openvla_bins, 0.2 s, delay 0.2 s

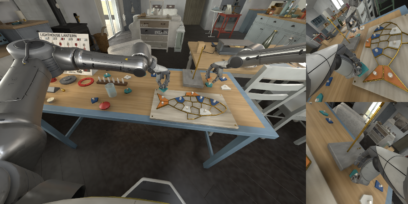R 389 -155 684, -2 66 75, -35 -70 62, 36, tips 14 25 134, 25 76 136, 7 77 135, -11 43 71. L 59 -97 615, 7 70 71, -87 39 -31, 1, tips 17 -41 134, 26 -60 136, 7 -56 135, -11 -46 60. Base. Head 7 45. Camera 441, 0 -70 -72

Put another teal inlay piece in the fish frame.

132 131 138 128 134 134 89 128 128 128 128 128 128 128 128 128 128 128 128 139 137 120 132 161 156 0 128 128 128 128 128 128 128 128 128 128 128 128 128 128 128 128 128
